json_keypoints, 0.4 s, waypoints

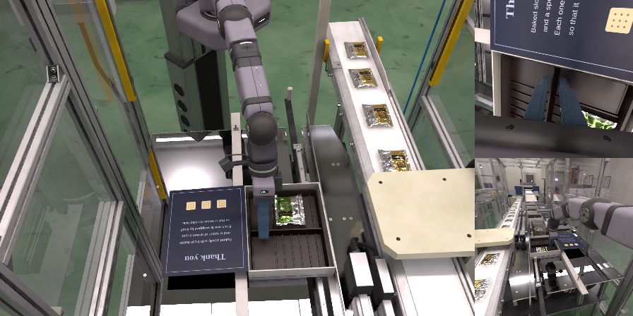R 615 -425 774, 27 -28 -92, -65 65 -39, 20. Camera 950 -816 1671, -46 44 -77, 72 69 -4
{"arm": {"points": [582.3, -391.2, 884.3, 627.7, -438.4, 781.7, 601.7, -412.1, 766.0]}}

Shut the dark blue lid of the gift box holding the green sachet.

{"arm": {"points": [575.1, -386.7, 919.3, 621.2, -433.8, 817.0, 595.2, -407.5, 801.2]}}
